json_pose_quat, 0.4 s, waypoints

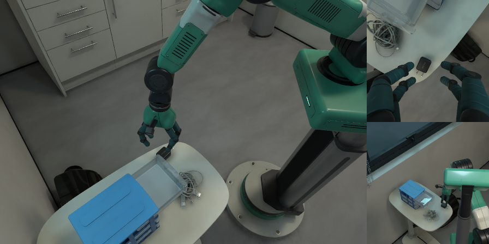R 585 186 814, 2 15 -99, 99 -16 0, 54, tips 19 -35 147, 18 34 146, -18 35 146, -18 -35 146. Camera 492 611 1466, 3 -62 -79, -100 -9 4
{"arm": {"position": [0.585, 0.186, 0.814], "rotation": [0.050, -0.761, -0.645, -0.058], "gripper": 0.054, "thumb": [0.019, -0.035, 0.147], "index": [0.018, 0.034, 0.146], "middle": [-0.018, 0.035, 0.146], "ring": [-0.018, -0.035, 0.146]}}

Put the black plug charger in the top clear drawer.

{"arm": {"position": [0.575, 0.197, 0.810], "rotation": [0.002, -0.888, -0.459, -0.001], "thumb": [0.019, -0.035, 0.146], "index": [0.018, 0.035, 0.146]}}
